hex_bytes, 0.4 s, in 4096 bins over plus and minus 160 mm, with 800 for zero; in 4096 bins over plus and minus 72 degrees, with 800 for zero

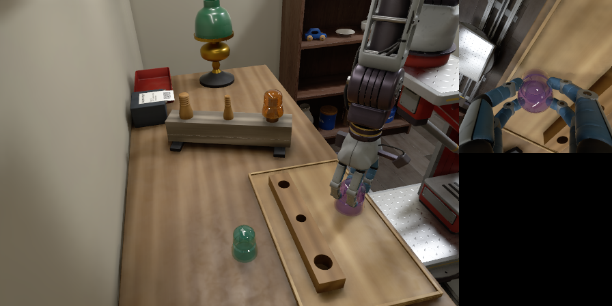R 246 512 544, 0 100 0, -67 0 -74, 38, tips 19 -26 146, 18 27 145, -18 25 145, -18 -26 146. Base. Camera 566, -3 59 81, 100 5 0

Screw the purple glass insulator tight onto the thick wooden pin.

7928076BF7F87F9707D1F800800800800800800800800800800800800800800800
